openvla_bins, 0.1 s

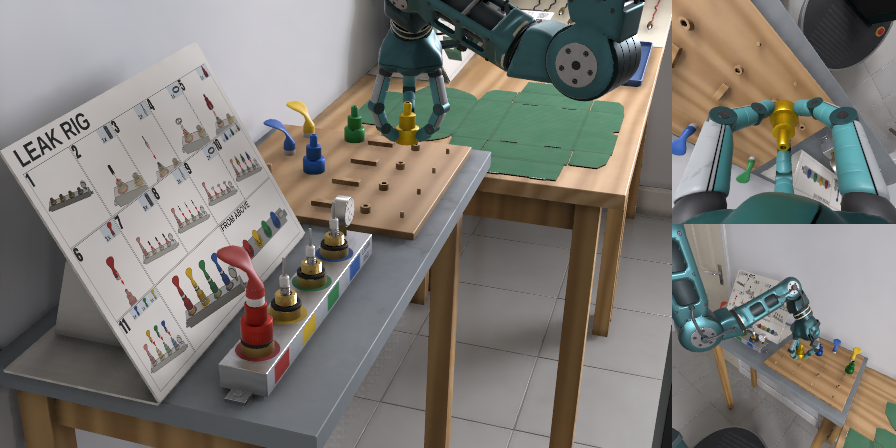R 106 -140 1464, 0 90 44, -7 44 -90, 28, tips 0 -21 152, 19 11 152, -21 12 152. Base. Camera 605, 0 -90 -43

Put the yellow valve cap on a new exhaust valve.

124 130 117 128 118 123 23 128 128 128 128 128 128 128 128 128 128 128 128
